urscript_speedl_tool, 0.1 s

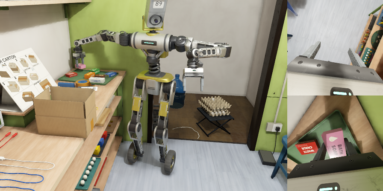R -589 600 2186, 0 100 1, 58 0 82, 55. L 297 495 1308, 1 91 -42, -100 -1 -4, 90. Base. Camera 675, 1 38 92, 100 -1 0

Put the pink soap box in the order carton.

speedl(in_tool([-0.024, -0.018, -0.069, 0.00, -0.04, -0.08]), a=5) # right
rq_move(139) # right
speedl(in_tool([0.000, 0.000, 0.000, 0.00, 0.00, 0.00]), a=5) # left
rq_move(46) # left
set_base([0.000, 0.000, 0.00])
